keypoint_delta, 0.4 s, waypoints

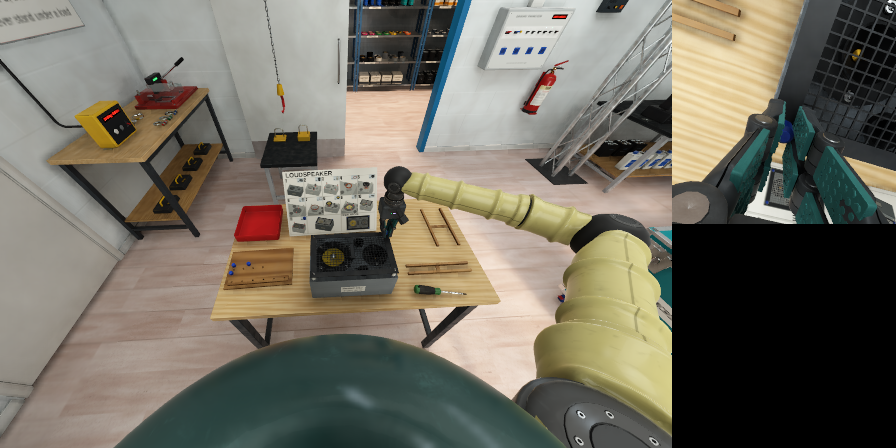R 193 655 559, 1 100 -1, -100 1 -8, 11. Base. Head -5 48. Camera 839, 0 74 67, 100 0 0

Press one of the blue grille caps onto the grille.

R500508500490499500512499501 E500500
